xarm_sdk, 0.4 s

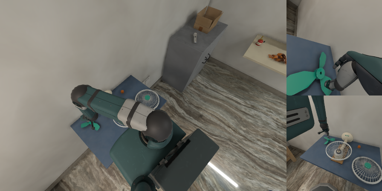R 568 231 76, 18 -20 -96, 72 70 -1, 29, tips 15 17 125, 15 77 126, 6 43 74. Base. Camera -9 130 1097, 38 -34 -86, -66 -75 0
arm.set_servo_cartesian([567.8, 230.7, 75.7, -179.5, 15.6, 134.5])
arm.set_gripper_position(253)
arm.move_thumb(15.2, 16.7, 124.6)
arm.move_index(14.9, 77.1, 125.7)
arm.move_middle(6.2, 43.4, 74.3)
base.move(0.0, 0.0, 0.0)

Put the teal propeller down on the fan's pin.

arm.set_servo_cartesian([568.9, 234.0, 71.5, -180.0, 15.6, 134.3])
arm.set_gripper_position(251)
arm.move_thumb(15.2, 16.5, 124.6)
arm.move_index(14.4, 77.1, 125.7)
arm.move_middle(6.2, 43.4, 74.2)
base.move(-0.1, 0.0, 0.0)
